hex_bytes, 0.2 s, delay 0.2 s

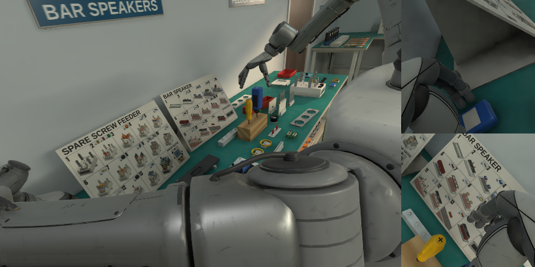R 219 310 961, 0 100 0, -95 0 30, 104, tips 9 -10 133, 25 112 135, 7 113 135, -11 113 131. L -491 541 463, 1 100 2, -32 2 -95, 48, tips 13 -18 134, 25 -83 135, 7 -83 135, -11 -43 71. Base. Camera 565, -5 49 87, 99 11 0

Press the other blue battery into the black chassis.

8008008008008008000008008008008008008008008008008008008008008008008008008009448087D78007FF82C80080082C800800800800800800800
